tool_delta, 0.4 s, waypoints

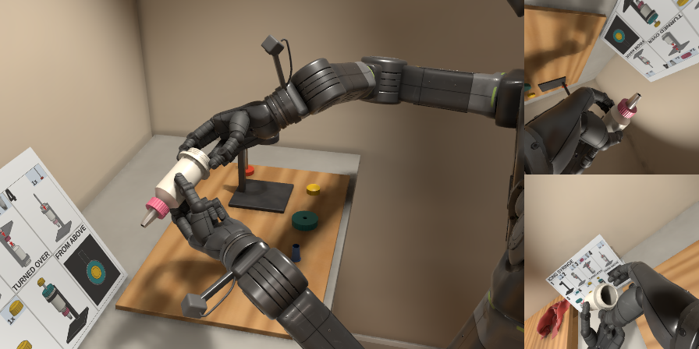R -100 410 770, -55 39 -74, -70 27 66, 57, tips 15 11 124, 24 83 125, 6 83 125, -10 40 66, -21 39 60. L -131 434 722, -50 -65 57, 29 -75 -59, 38, tips 15 -19 124, 24 -72 125, 7 -73 125, -10 -43 56, -22 -42 51. Base. Camera 700, 0 49 87, 100 1 0

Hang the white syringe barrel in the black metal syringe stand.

R500500500500500500488t500507500i500494500m500493500r500500500l500500500 L500500500500500500485t503469491i497517496m499515495r500500500l500500500 B500500500
